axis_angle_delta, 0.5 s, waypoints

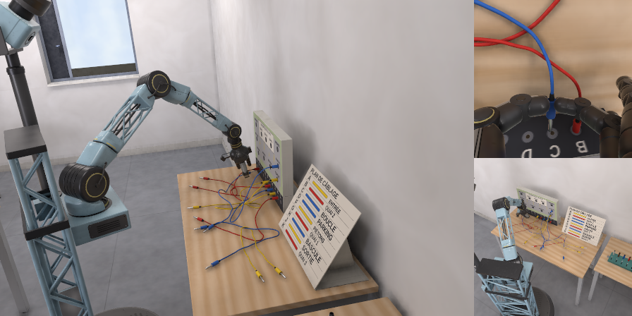R 880 195 41, 27 3 -96, 41 90 14, 5, tips 0 -17 157, 30 99 175, 0 11 160, -30 95 176. Base. Camera -82 -1439 888, 45 81 -37, 86 -51 -7

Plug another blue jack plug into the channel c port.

position: 2.3 -0.6 -1.2; rotation: 0.18 -0.16 0.97 4.6; gripper: 0.0; thumb: 0.0 1.3 -0.7; index: 0.0 0.0 0.0; middle: 0.0 -2.0 -1.2; ring: 0.0 0.0 0.0
base: 0.0 0.0 0.0
